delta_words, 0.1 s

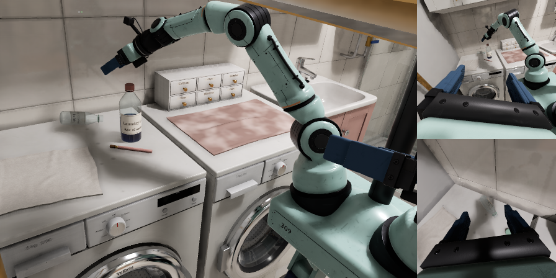R -286 339 1073, -76 61 23, 30 1 96, 77. L 199 187 333, -52 20 83, 83 33 44, 94. Camera 582, 4 48 88, 100 -9 0

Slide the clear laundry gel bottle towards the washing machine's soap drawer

R right 52 up 7 near 21 tipaway 1 ccw 4 tipleft 1 open 9 L right 0
